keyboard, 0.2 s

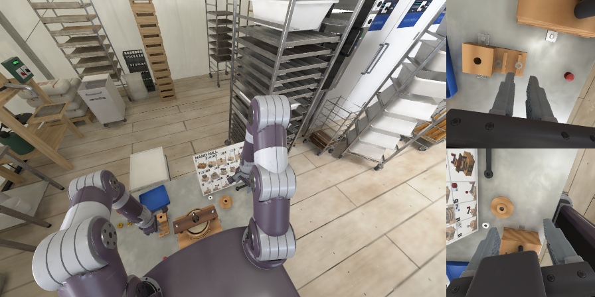R 107 698 389, 0 100 0, 68 0 -73, 68. L -345 864 231, 8 100 2, 37 -1 -93, 21. Base. Camera 979, 0 73 68, 100 0 0

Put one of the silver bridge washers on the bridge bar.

L> f37 k1 j3
